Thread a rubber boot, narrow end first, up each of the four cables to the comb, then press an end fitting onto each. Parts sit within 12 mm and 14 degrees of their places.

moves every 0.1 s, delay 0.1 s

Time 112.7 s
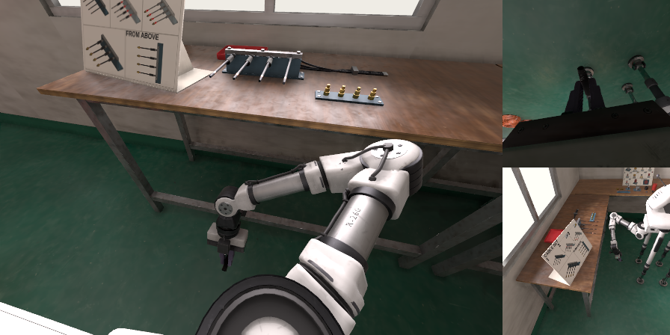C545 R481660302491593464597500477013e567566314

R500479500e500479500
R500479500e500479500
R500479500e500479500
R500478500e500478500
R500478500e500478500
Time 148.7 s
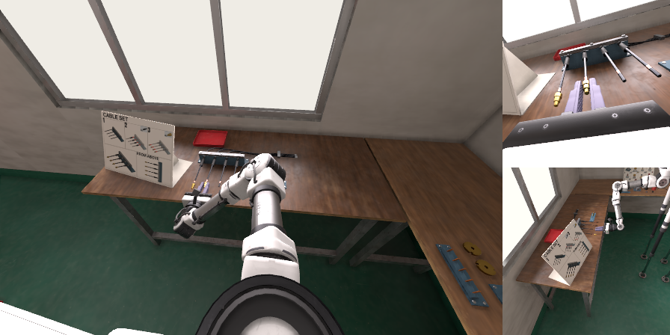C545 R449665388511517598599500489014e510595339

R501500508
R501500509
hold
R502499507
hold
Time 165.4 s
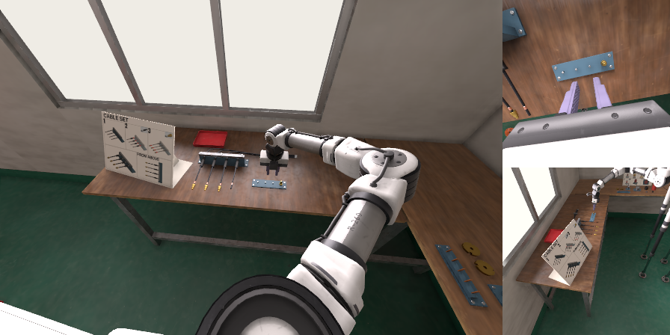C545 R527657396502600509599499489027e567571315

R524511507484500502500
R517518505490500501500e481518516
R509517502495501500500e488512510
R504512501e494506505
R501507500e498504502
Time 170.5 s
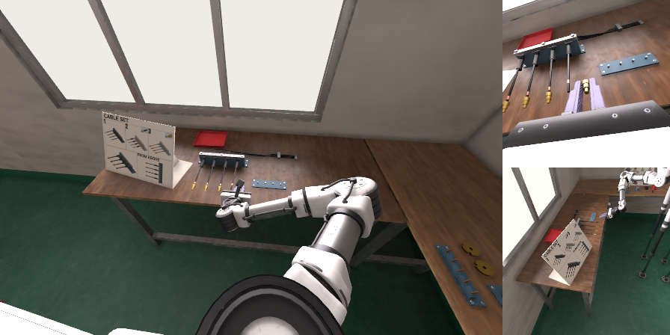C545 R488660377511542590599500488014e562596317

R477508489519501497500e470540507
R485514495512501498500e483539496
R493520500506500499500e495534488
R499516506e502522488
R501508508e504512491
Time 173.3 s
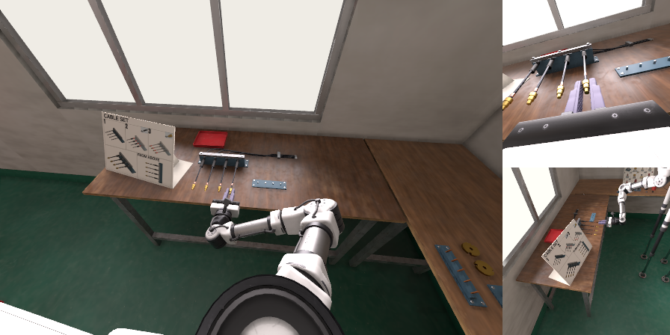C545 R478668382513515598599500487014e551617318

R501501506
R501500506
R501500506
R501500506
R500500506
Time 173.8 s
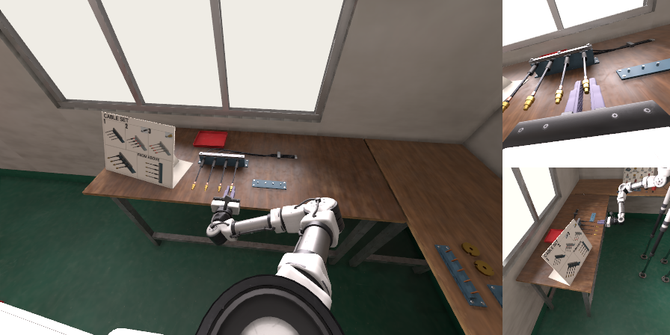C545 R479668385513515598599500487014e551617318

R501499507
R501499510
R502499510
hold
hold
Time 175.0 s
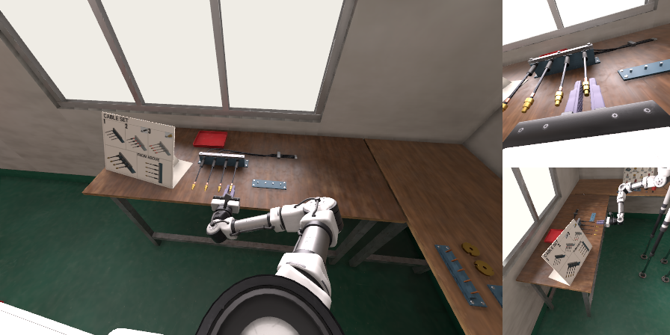C545 R478668386512515598599500488014e550617318

R500500500500500500515
R500500500500500500513
hold
hold
hold
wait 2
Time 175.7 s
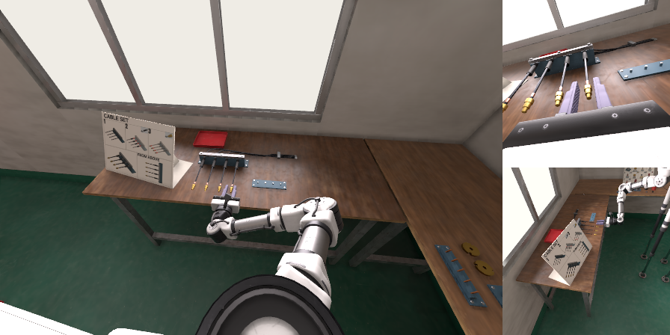C545 R478668386512515598599500488027e550617318

hold
R500491496e504501501
R500483491
R496475484498500500500
R490471480496500500500
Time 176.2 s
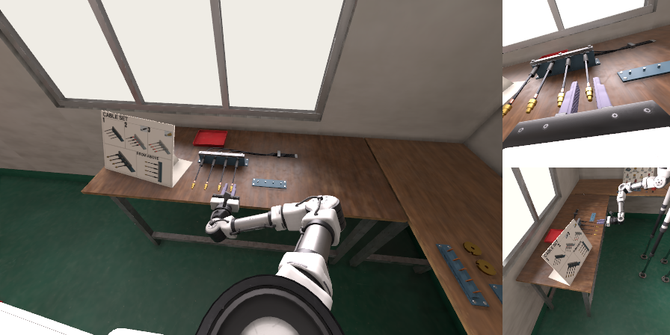C545 R478663384512515598599500488027e552614318

R481470477492500501500
R476472477489500501500
R477476481489500501500
R483481486491500501500
R489487491494500501500
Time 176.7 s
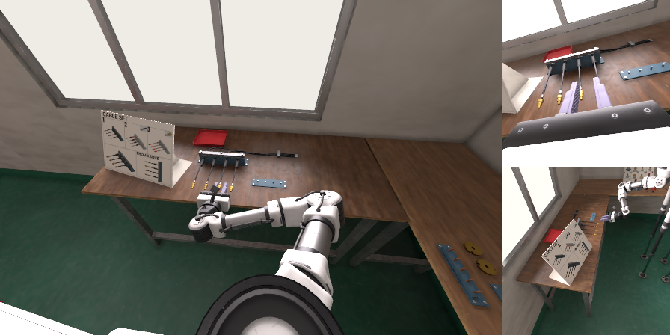C545 R470649374512529595599499488027e551612321

R494492494
R497497497499500500500
hold
hold
R500500500
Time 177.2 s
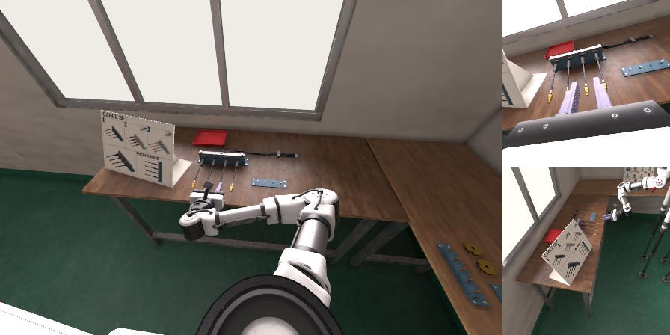C545 R466645371511535593599500488027e549612322

hold
hold
hold
hold
hold
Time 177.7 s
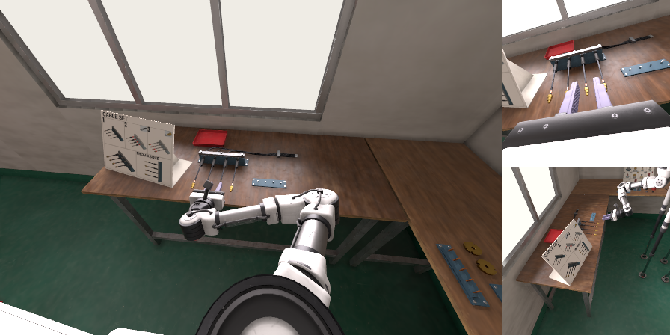C545 R466645371511535593599500488027e549612322

hold
hold
hold
hold
hold
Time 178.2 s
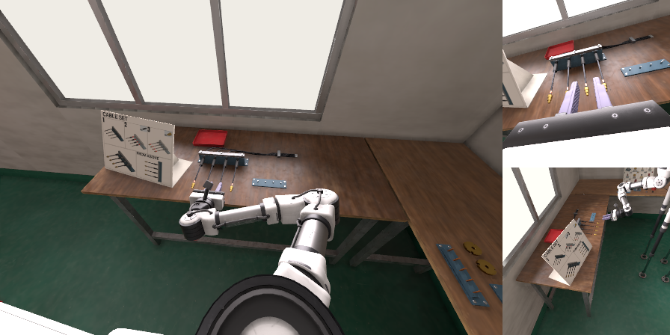C545 R466645371511535593599500488027e549612322

done
